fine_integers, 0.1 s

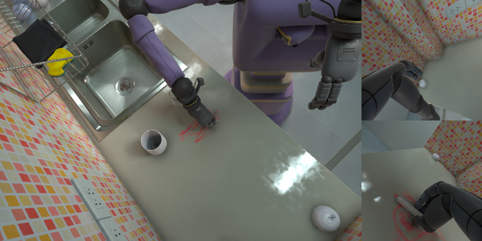R 447 -318 15, 0 -1 -100, 70 71 0, 14, tips 16 17 106, 26 47 106, 7 47 106. L 471 -65 370, 0 0 -100, -100 0 0, 83, tips 17 11 104, 26 -92 107, 7 -92 107. Camera 725 -290 846, -31 -15 -94, -7 99 -13
44730,-31780,1503,11958,29022,-68,1419,1647,1718,10593,2632,4697,10637,718,4697,10637,47116,-6542,37031,22206,-22203,-35,8260,1678,1078,10424,2632,-9180,10655,718,-9180,10655

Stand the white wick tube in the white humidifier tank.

44505,-31899,814,11984,29029,18,0,1747,2518,10493,2632,4597,10537,718,4697,10537,47170,-6577,37021,22208,-22209,-23,8260,1678,1078,10424,2632,-9180,10655,718,-9180,10655
